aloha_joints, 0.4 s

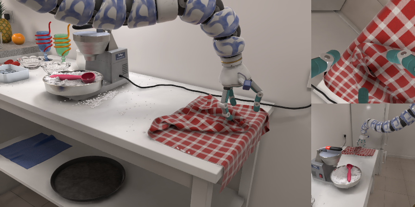R joints 63 11 -19 16 -30 -27 -149, 694 -659 80, 24 -20 -95, -17 96 -24, 79, tips 0 -47 147, 41 24 147, -41 24 147. Torso joints 828. Camera -137 -893 406, 78 51 -36, 56 -83 3
[1.101, 0.184, -0.334, 0.279, -0.522, -0.478, -2.594, 0.56, 0.000, -0.047, 0.147, 0.041, 0.024, 0.147, -0.041, 0.024, 0.147, 0.828]

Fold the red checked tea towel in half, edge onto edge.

[1.005, 0.163, -0.345, 0.354, -0.591, -0.564, -2.639, 0.56, 0.000, -0.048, 0.147, 0.042, 0.024, 0.147, -0.042, 0.024, 0.147, 0.828]
